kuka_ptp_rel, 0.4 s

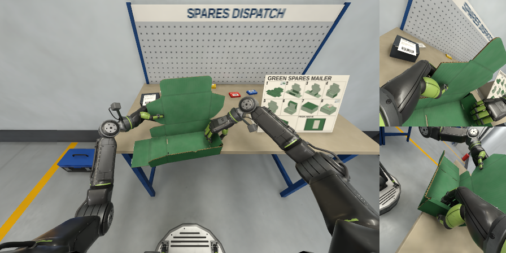R joints 56 34 -49 82 93 -83 -59, 496 -126 41, 0 4 -100, -8 100 4, 23, tips 15 31 122, 22 68 124, 5 71 124, -12 71 121, -27 69 109. L joints 23 14 3 99 64 -61 37, 570 136 141, 16 -94 -29, -99 -16 -2, 0, tips 16 -39 123, 21 -50 125, 5 -50 125, -13 -50 121, -28 -47 108. Torso joints 440. Base. Head 0 45. Camera 102 0 532, 71 0 -71, 0 -100 0

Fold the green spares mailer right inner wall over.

R: PTP_REL {A1 -0.91, A2 0.11, A3 1.87, A4 -1.61, A5 3.26, A6 -0.46, A7 -3.89}
R: GRIP(7.6)
L: PTP_REL {A1 -0.06, A2 0.01, A3 0.02, A4 0.12, A5 -0.01, A6 -0.02, A7 0.05}
L: GRIP(0.3)
